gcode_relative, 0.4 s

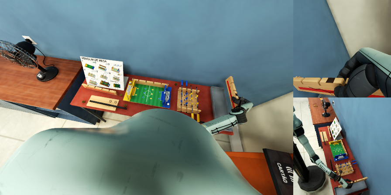R 667 -522 213, 83 16 -54, 18 -98 0, 11, tips 20 38 148, 27 68 150, 5 68 149, -16 68 145. Base. Head 20 62. Camera 91 22 901, 44 16 -88, 34 -94 0

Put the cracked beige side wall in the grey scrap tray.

G91 G1 X0.2 Y0.9 Z-37.7 A0.0 B0.0 C0.0 S0.0
